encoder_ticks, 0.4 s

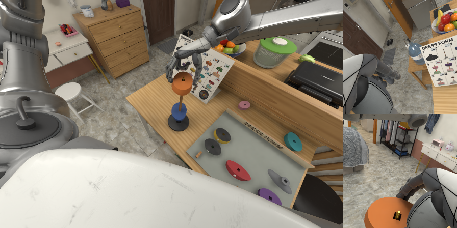R joints 106 41 -105 96 -18 48 127, 456 86 344, -39 -1 -92, -13 99 5, 75, tips 11 6 133, 25 93 135, 12 100 137, -11 44 71. L joints 60 69 -8 120 77 -113 50, 570 363 524, 0 0 -100, -100 0 0, 104, tips 9 10 133, 25 -112 135, 7 -113 135, -11 -113 131. Torso joints 812. Base. Camera 121 23 655, 49 16 -86, 31 -95 0
3252,2511,853,3140,1840,2595,3491,75,11,6,133,25,93,135,12,100,137,-11,44,71,2729,2833,1956,3418,2926,764,2613,104,9,10,133,25,-112,135,7,-113,135,-11,-113,131,812,0,0,2048

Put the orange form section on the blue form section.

3227,2500,844,3138,1828,2575,3476,60,13,17,133,24,80,134,13,100,137,-11,43,70,2730,2833,1955,3417,2926,764,2613,104,9,10,133,25,-112,135,7,-113,135,-11,-113,131,812,0,0,2048
